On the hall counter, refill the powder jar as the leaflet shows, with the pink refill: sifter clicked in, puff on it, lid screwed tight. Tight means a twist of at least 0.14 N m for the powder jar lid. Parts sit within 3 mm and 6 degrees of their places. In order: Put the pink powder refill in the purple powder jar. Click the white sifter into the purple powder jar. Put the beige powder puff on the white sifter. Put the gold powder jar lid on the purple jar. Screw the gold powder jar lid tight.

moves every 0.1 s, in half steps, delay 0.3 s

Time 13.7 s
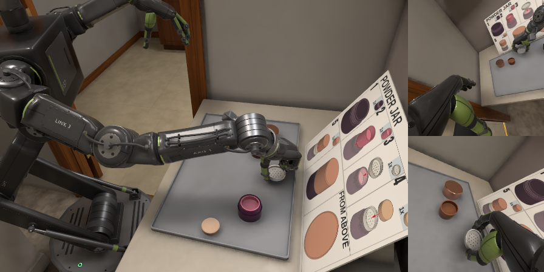C539 R536647396501600500583499556044t515516624i524574625m506575625r490540563l479539557e443608382 L467586471500600501400500493096t515512623i521394624m504394625r487393622l472396602e440563541

R435482426502512499500
R437494425500516500500t502521496r500501497l500500498
R443498429501516502500
R454504446501510502500
R470506465500504500500r500501498l500501499
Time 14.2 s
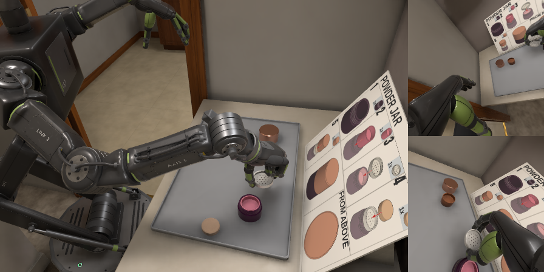C539 R521639378502600500589499546043t515516624i524574625m506575625r490540559l479539554e429610363 L466586471500600501400500493096t515512623i521394624m504394625r487393622l472396602e440563541

R485504485500502500500
R494500496
Rr499501499l500501499
hold
hold
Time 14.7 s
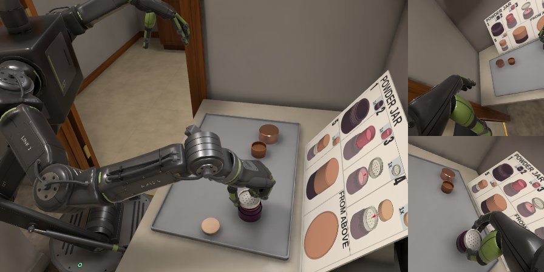C539 R515640369501600500591499542043t515516624i524574625m506575625r490541557l478540552e421611357 L467586471500600501400500493096t515512623i521394624m504394625r487393622l472396602e440563541

R499500503501500502500
R502504504
R503506503499500503500
R501508502
R499508503500500500500
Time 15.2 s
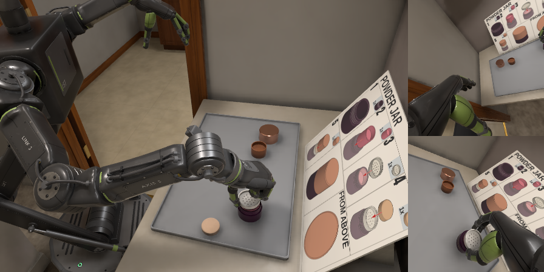C539 R515641369500600501591499541043t515516624i524574625m506575625r490542556l478541551e422611357 L467586471500600501400500493096t515512623i521394624m504394625r487393622l472396602e440563541

R496508502
R496506502
R496506502
R498510501
R498514501
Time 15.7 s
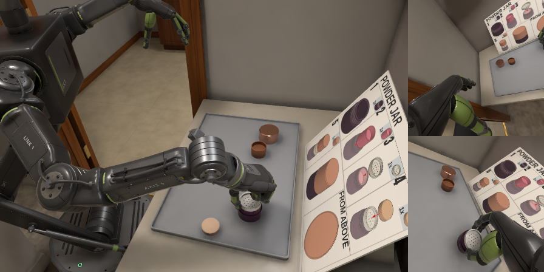C539 R515643369500600501591500541043t515516624i524574625m506575625r490542556l478541551e422612358 L466586471500600501400500493096t515512623i521394624m504394625r487393622l472396602e440563541

hold
R498498501500500500500
hold
hold
hold
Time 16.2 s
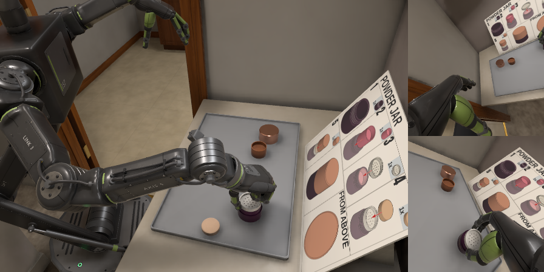C539 R515643369500600501591499542043t515516624i524574625m506575625r490542556l478541551e422612358 L466586471500600501400500493096t515512623i521394624m504394625r487393622l472396602e440563541

hold
hold
R496500502498500501500t501517497i498492498m500492498r500501500
Rt500507500i499497500m500497500
R495498504500498500500t500499500i500501500m500501500r500499500
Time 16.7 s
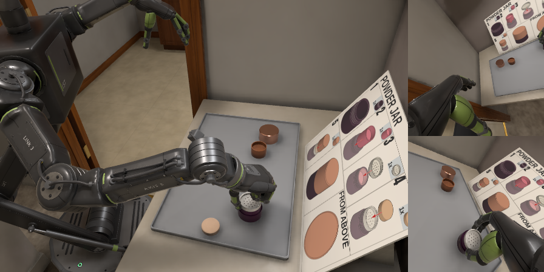C539 R515643369500600501591499542043t516516624i524574625m506575625r490542556l478541551e422612358 L467586471500600501400500493096t515512623i521394624m504394625r487393622l472396602e440563541

R495494504t500497500i501503500m500503500r500499500
R494484502t500495500i501505500m500504500
R494472502t500499500i500503500m500502500r500500502l500499501
R494460501500504500500t500496500i500506500m500505500l500499502
R486456497498506501500t500499500i499504500m500504500r500499506l501499505
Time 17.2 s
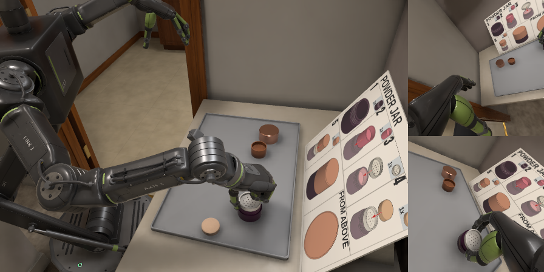C539 R515643369500600501591500542050t515513625i525577625m506578625r490542556l478541551e422611358 L467586471500600501400500493096t515512623i521394624m504394625r487393622l472396602e440563541

R457464486498512501500
R428480475500516500500r500500502
R411504467500518500500r500500502l500500502
R410522465500516500500r500500502
R428526475500512500500l500500502
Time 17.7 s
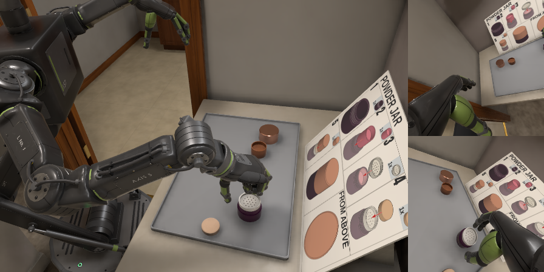C539 R507634366500600500594500534057t515510625i524583625m506583625r490541562l479540556e414609351 L467586471500600501400500493096t515512623i521394624m504394625r487393622l472396602e440563541

R453518488501508502500r500500502l500500502
R479508496r500500502
R494502501
R497498499500500500500
Rl501499501
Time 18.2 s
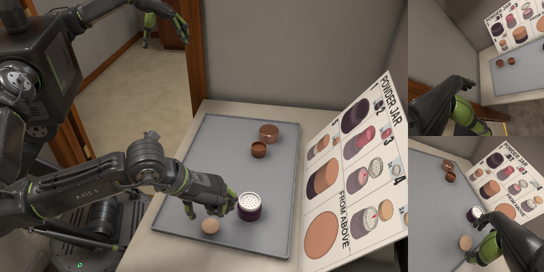C539 R491640360500600500597500525057t515510625i524583625m506583625r490541565l478540559e395603341 L466586471500600501400500493096t515512623i521394624m504394625r487393622l472396602e440563541

R496498502
R498510501
R498524501
R500536500
R500542500499500498500t500505500i500495500m500495500
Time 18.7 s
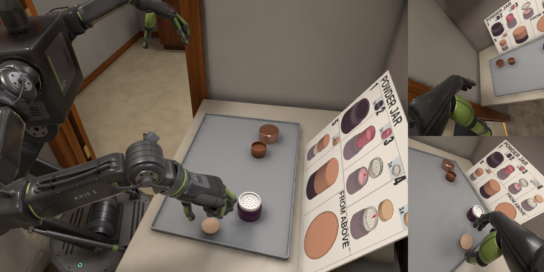C539 R490641360500600500597500525057t515510625i524583625m506583625r490541566l479539560e395602341 L466586471500600501400500493096t515512623i521394624m504394625r487393622l472396602e440563541

R498536501
R496524500i500495500m500495500
R496510502t500504500i500495500m500495500
Rt500504500i500495500m500495500
Rt500504500i500495500m500495500
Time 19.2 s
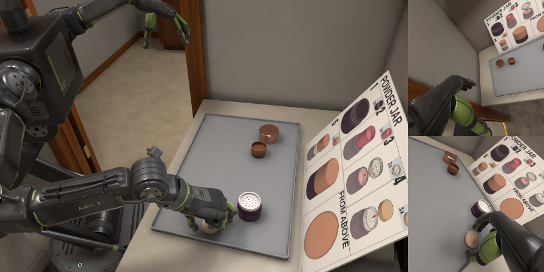C539 R491651359500600500597500525048t515515625i524578625m506578625r490541566l479539560e394604341 L467586471500600501400500493096t515512623i521394624m504394625r487393622l472396602e440563541

Rt500504500i500495500m500495500
Rt500505500i500495500m500495500
Rt500501500i500499500m501500500
Rt500506499i500499499m500499499l500500499
Rt500511498i499497499m500497498r500500497l500500497
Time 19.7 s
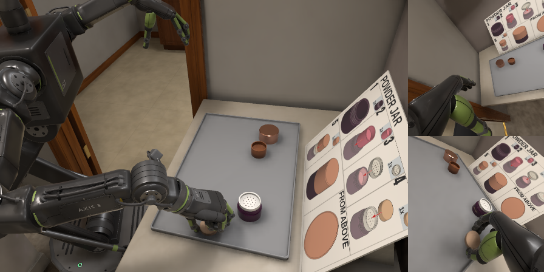C539 R491651359500600500597500525038t515518625i524571626m506571626r490541566l479539560e394604341 L467586471500600501400500493096t515512623i521394624m504394625r487393622l472396602e440563541

Rt501513497i499495499m500495498l501500497
Rt501511498i499494499m500494499r500500497
Rt501511498i499493499m500493499r500500497l501501497
hold
R501490502r500500497l500500498
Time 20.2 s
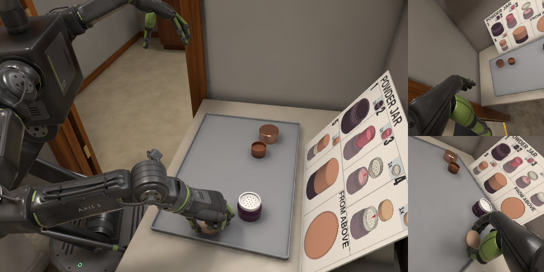C539 R491651359500600500597500525037t515521624i524572625m506572625r490541563l479539557e394604341 L467586471500600501400500493096t515512623i521394624m504394625r487393622l472396602e440563541

R501474502r500501497l500500498
R506454504
R514436507
R534438518r500501498l500501498
R561460530
